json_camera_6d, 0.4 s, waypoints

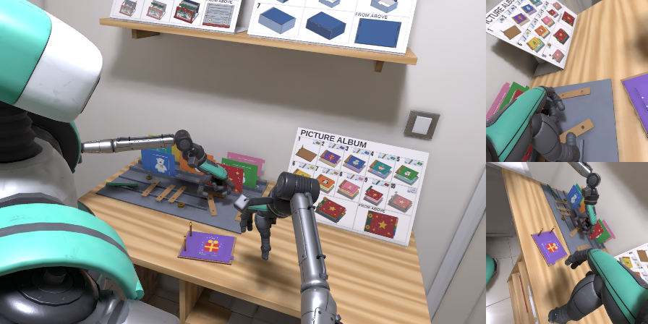R 29 179 782, -8 90 44, -39 -43 81, 86, tips 16 -4 124, 24 97 126, 6 97 125, -10 41 66, -21 39 60. L -92 116 1118, -9 90 42, -97 2 -25, 27, tips 16 -18 107, 16 -76 108, 6 -44 74, -10 -40 66, -22 -39 60. Base. Camera 679, 8 -89 -45
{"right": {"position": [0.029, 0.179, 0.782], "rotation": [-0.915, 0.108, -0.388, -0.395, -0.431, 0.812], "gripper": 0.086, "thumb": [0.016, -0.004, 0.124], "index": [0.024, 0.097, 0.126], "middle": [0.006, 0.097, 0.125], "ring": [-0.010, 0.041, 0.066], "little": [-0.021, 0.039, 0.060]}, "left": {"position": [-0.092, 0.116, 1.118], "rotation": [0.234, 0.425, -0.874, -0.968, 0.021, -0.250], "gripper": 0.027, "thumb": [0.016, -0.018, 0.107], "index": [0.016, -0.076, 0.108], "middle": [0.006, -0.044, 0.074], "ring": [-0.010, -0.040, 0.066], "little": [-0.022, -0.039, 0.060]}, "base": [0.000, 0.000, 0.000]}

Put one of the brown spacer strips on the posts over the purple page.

{"right": {"position": [0.029, 0.179, 0.782], "rotation": [-0.915, 0.108, -0.388, -0.395, -0.431, 0.812], "gripper": 0.085, "thumb": [0.016, -0.004, 0.124], "index": [0.024, 0.097, 0.126], "middle": [0.006, 0.098, 0.125], "ring": [-0.010, 0.041, 0.066], "little": [-0.021, 0.039, 0.060]}, "left": {"position": [-0.095, 0.153, 1.125], "rotation": [0.231, 0.466, -0.854, -0.969, 0.030, -0.245], "gripper": 0.020, "thumb": [0.017, -0.023, 0.106], "index": [0.017, -0.069, 0.107], "middle": [0.006, -0.044, 0.075], "ring": [-0.011, -0.040, 0.066], "little": [-0.021, -0.039, 0.060]}, "base": [0.000, 0.000, 0.000]}
